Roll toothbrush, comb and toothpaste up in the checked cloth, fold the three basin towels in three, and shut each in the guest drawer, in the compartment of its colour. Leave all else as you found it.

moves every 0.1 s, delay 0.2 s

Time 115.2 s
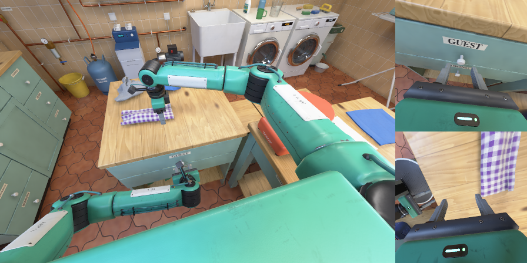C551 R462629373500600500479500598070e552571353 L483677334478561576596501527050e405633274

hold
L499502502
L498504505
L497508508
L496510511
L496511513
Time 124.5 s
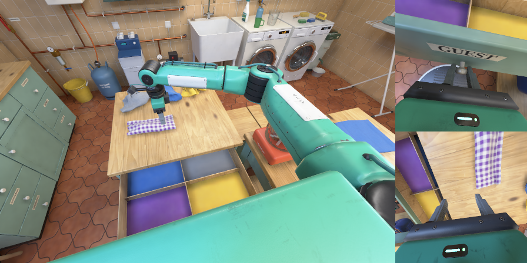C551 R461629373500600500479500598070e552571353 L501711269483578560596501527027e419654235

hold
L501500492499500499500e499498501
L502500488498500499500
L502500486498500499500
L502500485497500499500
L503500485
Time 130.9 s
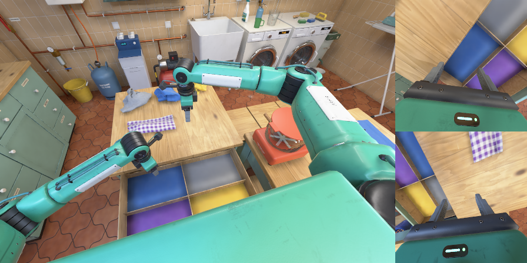C551 R491629377500600500491500600070e580571351 L448661330497599511565510425084e377619266

R514499501500504500500 L487501548498511500500
R514499501500504500500 L488501547498512500500
R514499501500504500500 L488501548498512500500
R514499501500503500500 L488501548498511501500
R513498501500503500500 L488501547498511501500
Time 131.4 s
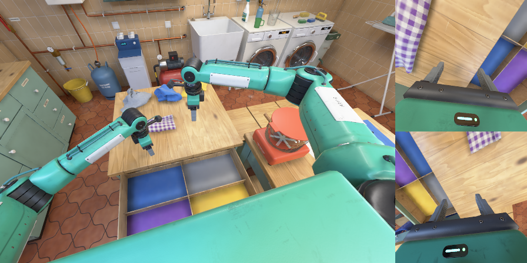C551 R498629379500600500497500600070e587571349 L441662356499600506548506412084e383612280

R514498501500503500500 L488501546498511500500
R513499501500503500500 L488501547498511500500
R513499501500504500500e507498498 L488500545499511500500
R510499500500503500500e507497498 L490500536499509501500
R507499500500502500500 L493500525499507501500
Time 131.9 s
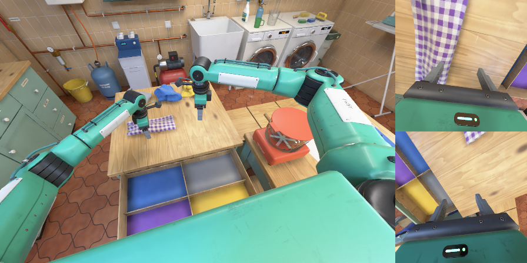C551 R505629380500600500503500600070e593571347 L434663382501600500528500404084e396603296

R504499499 L496499512
hold
hold
hold
hold
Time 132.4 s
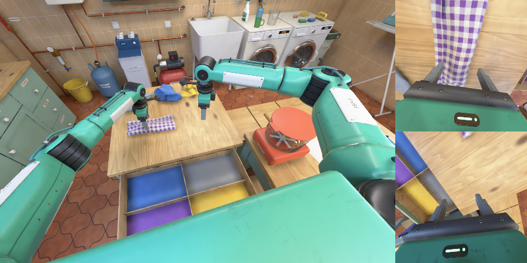C551 R509629380500600500507500600070e596570346 L431663394500600498518498402084e407597304

hold
R499499498
R498499498 L501499497
hold
hold
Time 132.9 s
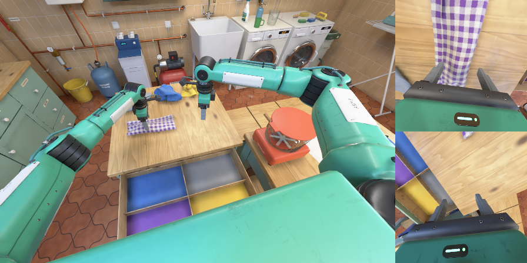C551 R509629380500600500506500600070e596570346 L431663394500600499518499402084e407597304

L499499499
hold
L500500499501500500490
L500503498
L500507498500500500500
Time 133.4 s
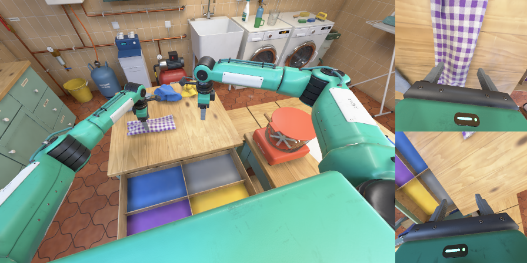C551 R508629380500600500506500600070e596570346 L431663394500600499518499402084e407597304

L500511498
L500513499
L499513499
L499513499
L499513498
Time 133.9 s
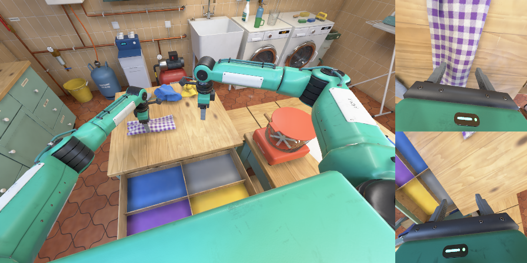C551 R508629380500600500506500600070e596570346 L431669394500600499518499402074e408599304

L500511498
L501508498
L500505498
hold
hold
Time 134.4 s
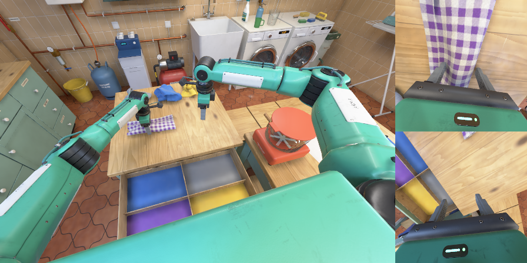C551 R508629380500600500506500600070e596570346 L431675394500600499518499402074e412601304

hold
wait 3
L499498498
hold
hold
hold
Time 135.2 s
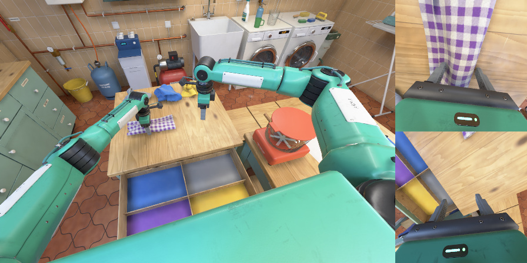C551 R508629380500600500506500600070e596570346 L431675394500600499518499402074e412601304

hold
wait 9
L500499499500500500494
hold
L500498498500500500494
hold
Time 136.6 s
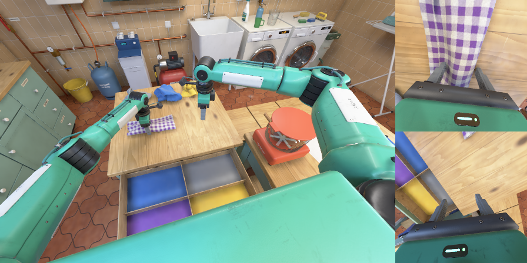C551 R509629380500600500506500600070e596570346 L431675394500600499518499402069e412601304

L499499498500500500494
hold
L500499498500500500494
hold
L500499498500500500494
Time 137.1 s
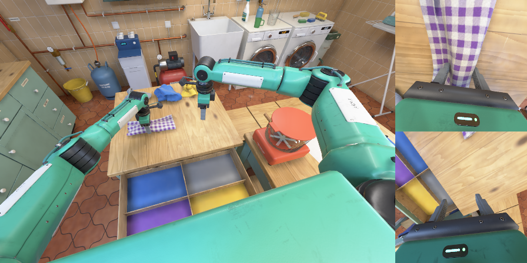C551 R508629380500600500506500600070e596570346 L431675394500600499518499402057e412601304

hold
L499500498500500500494
L499500498
L499500498500500500494
hold
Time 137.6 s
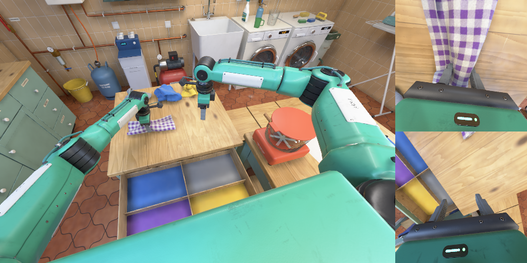C551 R508629380500600500506500600070e595570347 L431675394500600499518499402040e412601304

hold
L500500498
L500500498500500500494
hold
hold
hold
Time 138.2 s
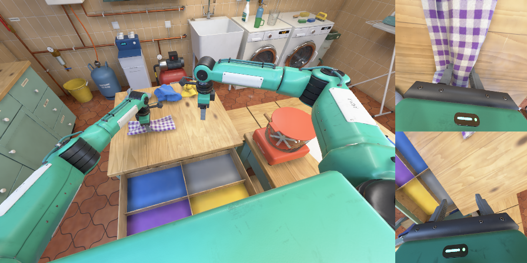C551 R508629380500600500506500600070e595570347 L431675394500600499518499402039e412601304

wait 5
L499499498
L499497498
L499495498
L500493498500500500492
L500492498
L500492498500500499493
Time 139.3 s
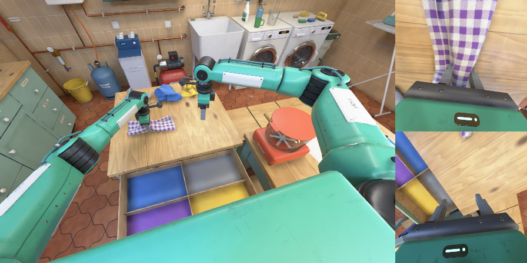C551 R508629380500600500506500600070e595570346 L431674394500600499518499402036e411601304

L500491499
L500491499500500500493
L500491498
L500491498500500500493
L499491499
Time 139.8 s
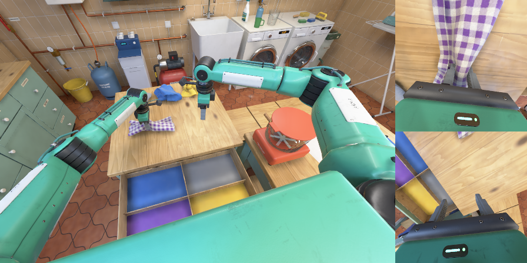C551 R509629380500600500506500600070e596570346 L431670394500600499518499402028e410600304

L499491499
L499493498
L500495498
hold
hold
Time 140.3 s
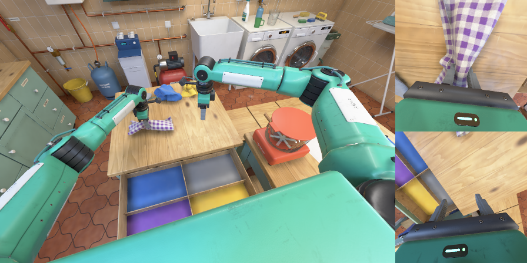C551 R509629380500600500506500600070e596570346 L431667394500600499518499402028e408599304

hold
hold
hold
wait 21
L500495497
L500490496
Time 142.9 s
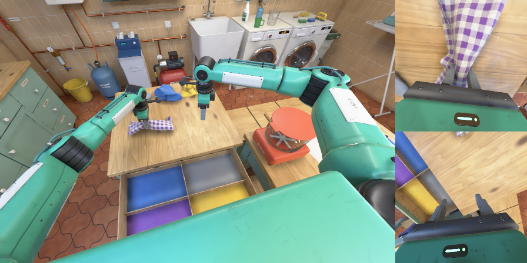C551 R509629380500600500506500600070e596570346 L431666394500600499518499402028e408599304

L500485496
L501482495
L501481494
L500481494
L501481494
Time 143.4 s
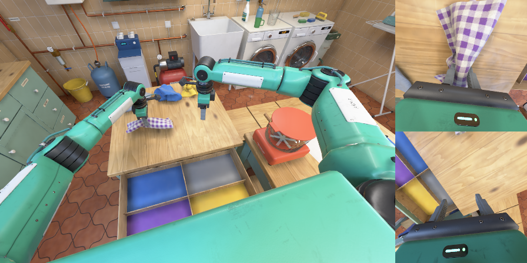C551 R509629380500600500506500600070e596570346 L431660392500600499518499402028e405598303

L501482492
L502485486
L503489479500499500500
L503494475500498500500e483505488
L503496472500498499500e483506488
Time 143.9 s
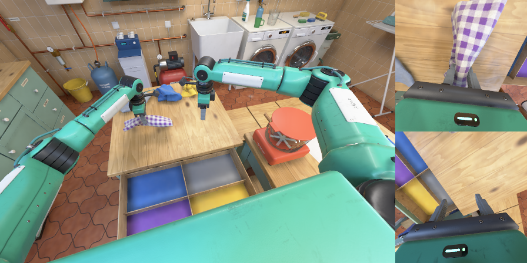C551 R508629380500600500506500600070e596570346 L432652387500600499518499402028e399597301

L503496472500498499500e484507487
L503495472
L504496471499498500500
L504495471
L504496472500498500500
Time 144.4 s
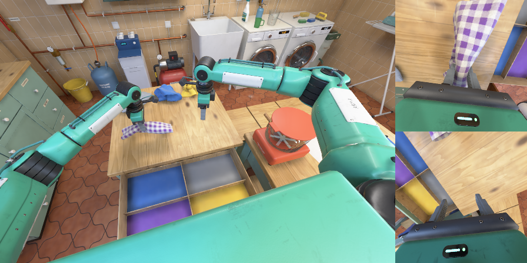C551 R509629380500600500506500600070e596570346 L434650373500600500521500402028e389600293

L503496473
L502497478499499500500
L502497484499499500500
L501498491
hold
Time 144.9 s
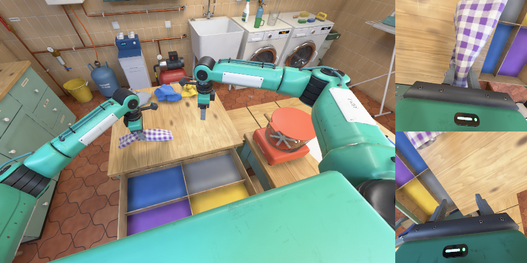C551 R509629380500600500506500600070e596570347 L436648361500600499524499403028e382604285

hold
hold
hold
hold
L501499500
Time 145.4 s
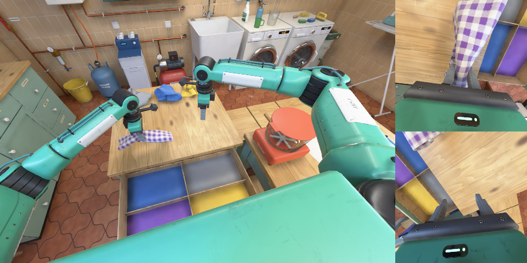C551 R509629380500600500506500600070e596570347 L436648359500600499525499403028e381604284

hold
hold
hold
hold
hold
hold
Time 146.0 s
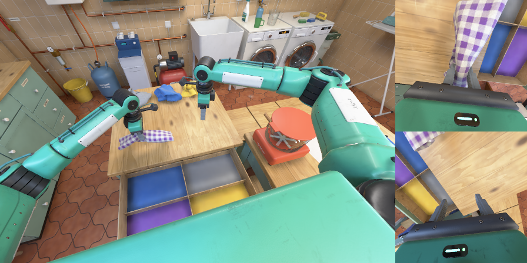C551 R509629380500600500506500600070e596570347 L436648359500600499525499403028e382604285

hold
hold
hold
hold
hold
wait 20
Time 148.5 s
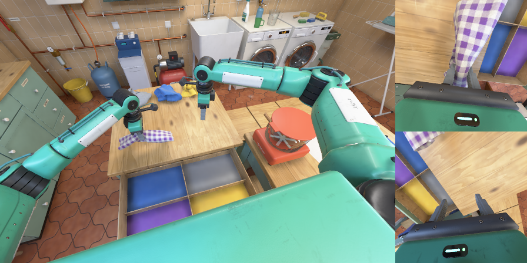C551 R509629380500600500506500600070e596570347 L436648359500600499525499403028e382604285

hold
hold
hold
hold
hold
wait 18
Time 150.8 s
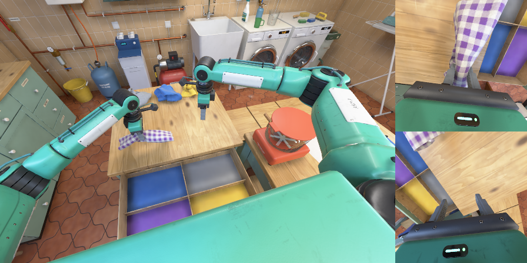C551 R509629380500600500506500600070e596570347 L436648359500600499525499403028e382604285

hold
hold
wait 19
L502499492
L503500484
L504500475
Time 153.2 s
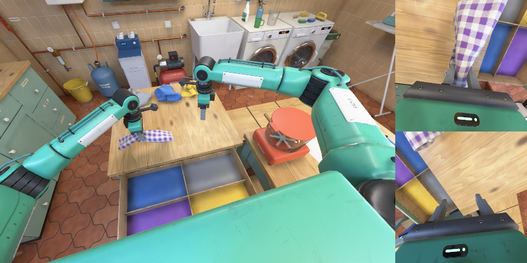C551 R509629380500600500506500600070e596570347 L436648359500600499525499403028e382604285

L506501468
L506501466500499500500
L506502466
L506501467
L507501466
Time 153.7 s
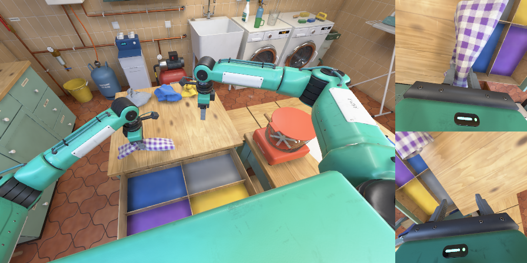C551 R509629380500600500506500600070e596570347 L439649346500600500525500403028e377607278

L507501466
L506502465499499500500
L506502466
L507504466
L507508467e494504486
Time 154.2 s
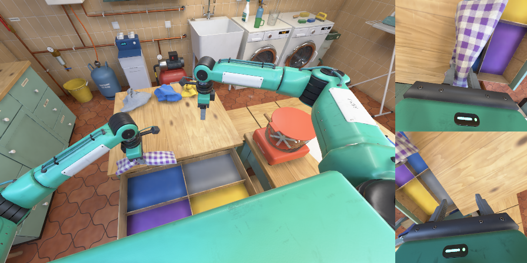C551 R508629380500600500506500600070e596570347 L442650329500600500526500403028e373611269

L507511468
L507514468
L508516467
L508516466
L507515467
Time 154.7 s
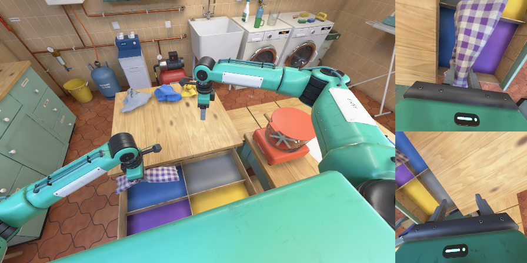C551 R508629380500600500506500600070e596571347 L446655311500600499526499404028e370615261

L507514467
L507514468
L507515468
L506515468
L506516470
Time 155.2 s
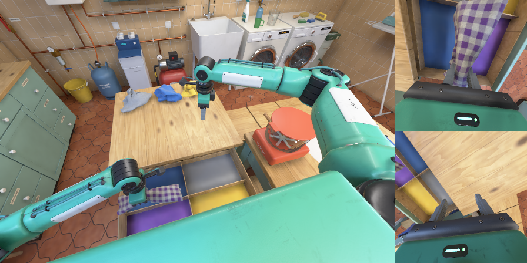C551 R508629380500600500506500600070e595571347 L450664294500600499526499404028e369620251

L506516473
L506516476
L507516478
L507516479
L506516479
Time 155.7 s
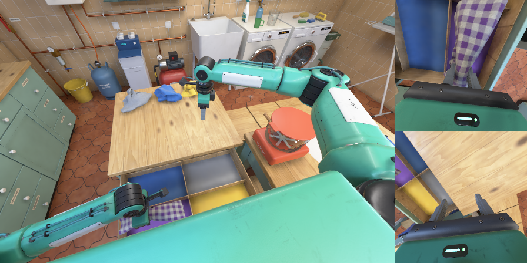C551 R508629381500600500506500600070e595571347 L453673279500600499526499404028e369624242

L506516479
L506516480
L504517483
L503517488
L502517492
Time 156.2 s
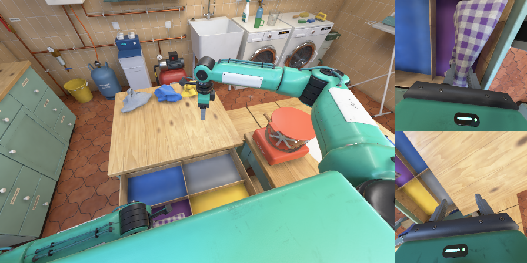C551 R508629381500600500506500600070e595571347 L457682268500600499526499404028e371628234

L502516495
L501517496
L501516497
L500513497
L501509498
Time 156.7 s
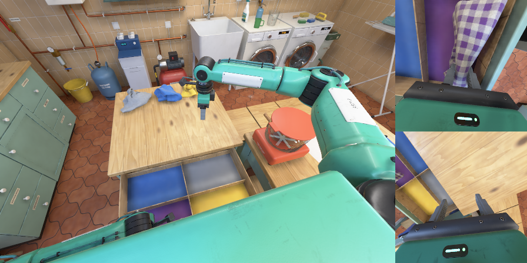C551 R508629381500600500506500600070e595571347 L458692265500600499526499404028e372630231

hold
L500500499
L500499499
hold
hold
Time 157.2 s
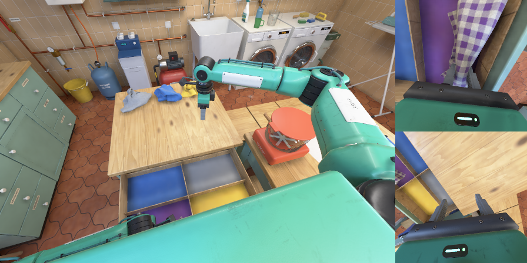C551 R508629381500600500506500600070e595571347 L458696264500600499526499404028e372630230

hold
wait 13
L500501500
L500504501
L499507503
L499508504
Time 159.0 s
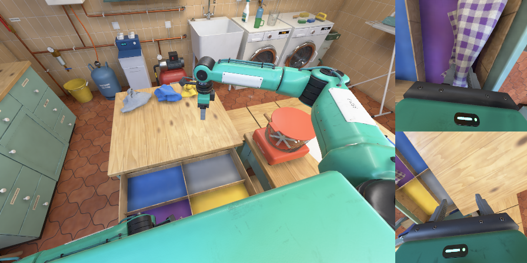C551 R508629381500600500506500600070e595571347 L458697264500600499526499404028e372630230

L498509504
L499509504
L499510504
L498509504
L498508506
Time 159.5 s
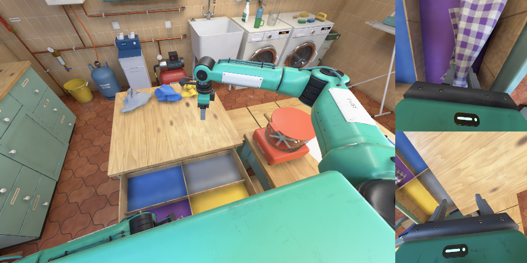C551 R508629381500600500506500600070e595571347 L457701266500600499526499404028e373631230

L498507507
L498506507
L498506508
L498506508
L498506508
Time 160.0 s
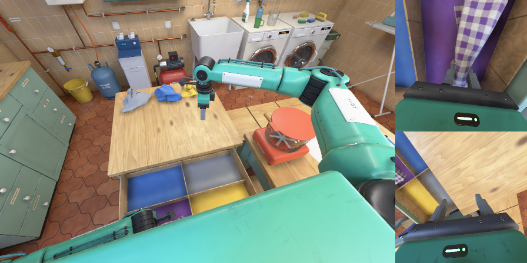C551 R508629381500600500506500600070e595571347 L456706270500600499526499404028e374631231

L498505508
L498505508
L498504508
L497504509
L497504509
